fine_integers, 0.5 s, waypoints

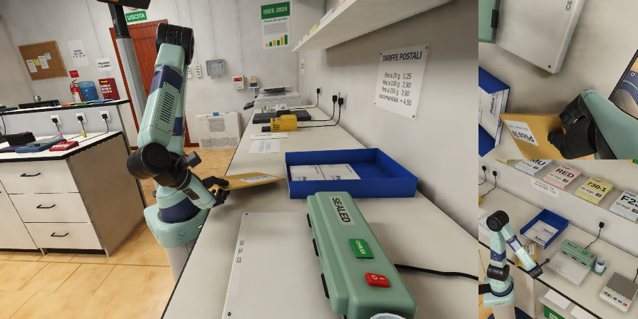R 254 77 64, -30 93 -22, 44 -7 -89, 0, tips 17 38 123, 17 54 125, 5 50 125, -12 52 120, -27 49 109. Camera 758 -218 372, -76 53 -36, 60 79 -10
25444,7659,6433,-16814,-6301,-713,0,1725,3819,12349,1703,5360,12460,485,5019,12455,-1181,5157,11963,-2741,4933,10885

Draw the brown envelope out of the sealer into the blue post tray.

25331,11327,5093,-18355,-3142,429,0,1727,7017,10648,1992,3468,11561,504,4198,12056,-1175,5077,11879,-2740,4832,10885
